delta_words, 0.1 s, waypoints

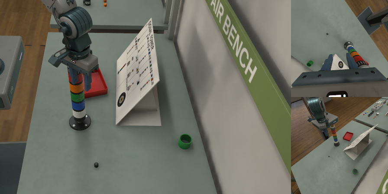R -145 683 708, 0 100 0, -85 0 52, 44. Base. Camera 1000, 7 72 70, 100 -9 0

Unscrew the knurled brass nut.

R left 20 up 51 away 49 cw 29 B500500500
